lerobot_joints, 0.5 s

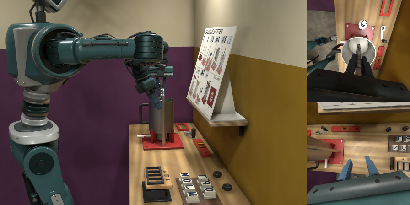R joints 94 52 -103 129 -119 80 91, 426 -188 1040, 41 -6 -91, -15 -99 0, 40. L joints 91 8 -94 59 -88 87 -70, 566 33 1052, 0 0 -100, 86 -51 0, 18. Torso joints 496. Base. Camera -197 -1382 1326, 45 87 -20, 89 -46 -1
{"right_j1.pos": 94.1, "right_j2.pos": 51.5, "right_j3.pos": -103.4, "right_j4.pos": 129.4, "right_j5.pos": -119.4, "right_j6.pos": 79.9, "right_j7.pos": 90.9, "right_grip.pos": 36, "left_j1.pos": 90.7, "left_j2.pos": 7.9, "left_j3.pos": -93.6, "left_j4.pos": 58.8, "left_j5.pos": -87.6, "left_j6.pos": 87.4, "left_j7.pos": -69.9, "left_grip.pos": 16, "t1.pos": 495.6, "forward.pos": 0.0, "left.pos": 0.0, "turn_left.pos": 0.0}

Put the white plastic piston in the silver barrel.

{"right_j1.pos": 94.1, "right_j2.pos": 51.5, "right_j3.pos": -103.4, "right_j4.pos": 129.3, "right_j5.pos": -119.4, "right_j6.pos": 79.9, "right_j7.pos": 90.9, "right_grip.pos": 36, "left_j1.pos": 90.4, "left_j2.pos": 8.1, "left_j3.pos": -93.7, "left_j4.pos": 59.0, "left_j5.pos": -87.8, "left_j6.pos": 87.1, "left_j7.pos": -69.8, "left_grip.pos": 36, "t1.pos": 495.9, "forward.pos": -0.1, "left.pos": 0.3, "turn_left.pos": 0.0}
